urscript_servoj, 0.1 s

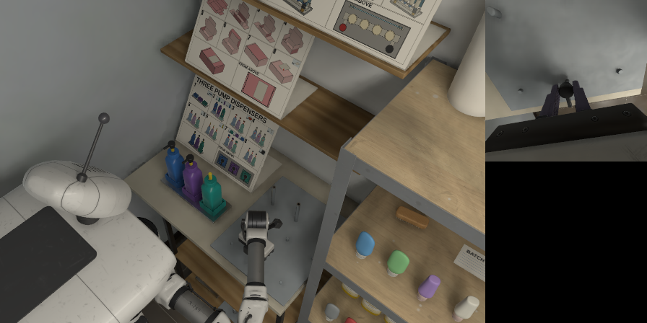R joints 94 86 -92 134 -94 92 -141, 552 -156 49, 0 0 -100, 2 -100 0, 26. Torso joints 591. Base. Camera 6 -603 1423, 46 43 -78, 67 -74 -1
servoj([1.6322, 1.4959, -1.5995, 2.3303, -1.6455, 1.5990, -2.4611])
rq_move(196)
set_torso([0.591])
set_base([0.000, 0.000, 0.0000])

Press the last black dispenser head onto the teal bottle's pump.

servoj([1.5702, 1.5496, -1.4892, 2.3407, -1.5291, 1.6433, -2.3886])
rq_move(255)
set_base([0.000, 0.000, 0.0001])
